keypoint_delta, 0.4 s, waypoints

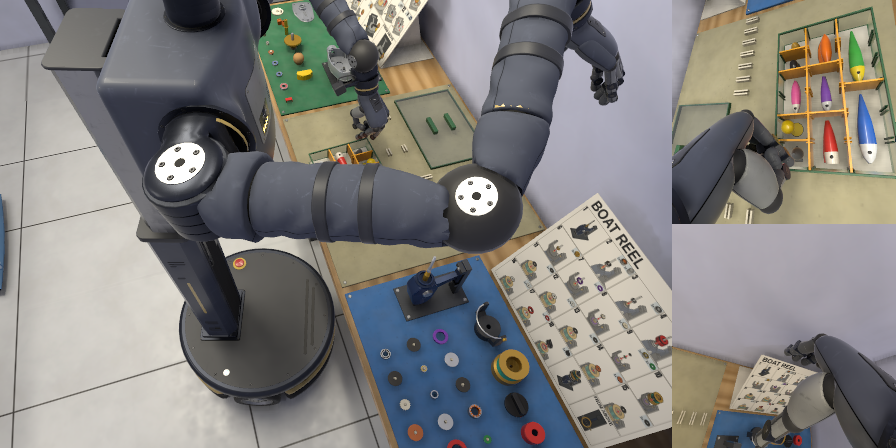R 362 482 556, 0 100 0, 100 0 0, 96, tips 15 -12 123, 21 106 124, 4 106 125, -13 107 122, -28 104 102. L 85 920 855, -32 94 14, -72 -34 60, 0, tips 21 -44 80, 17 -48 125, 6 -43 75, -10 -40 67, -22 -39 60. Base. Camera 1764, 2 85 53, 100 -3 0

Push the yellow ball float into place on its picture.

R499500500t500500500 L494497497542516476544508475t500500500i500500500m500500500r500500500l500500500 B500500500
